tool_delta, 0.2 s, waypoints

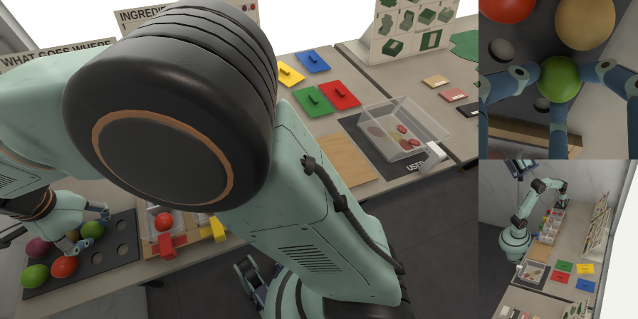R -342 497 130, 0 100 0, -16 0 99, 37, tips 0 -27 147, 24 14 146, -22 13 146. Base. Head -29 57. Camera 528, 0 84 54, 100 0 0

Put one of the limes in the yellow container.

R500500473500500500485t500508498i492495497m507496497
